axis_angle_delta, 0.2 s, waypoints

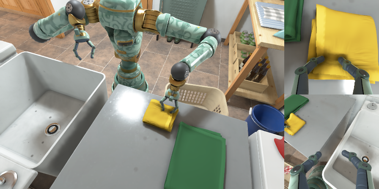R 361 -7 1031, 55 39 -74, 57 -82 -1, 34, tips 0 -23 96, 0 22 97. L 378 352 870, 47 -2 -88, -5 -100 0, 22, tips 0 16 96, 0 -17 96. Camera 744 366 1405, -59 -21 -78, -35 94 2

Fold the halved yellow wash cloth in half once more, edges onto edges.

right position: 0.0 0.0 0.0; gripper: 3.4; index: 0.0 0.0 0.0
left position: -0.1 -0.2 -0.1; rotation: -0.20 0.97 0.16 0.1; gripper: 0.4; thumb: 0.0 -0.5 0.0; index: 0.0 0.4 0.0
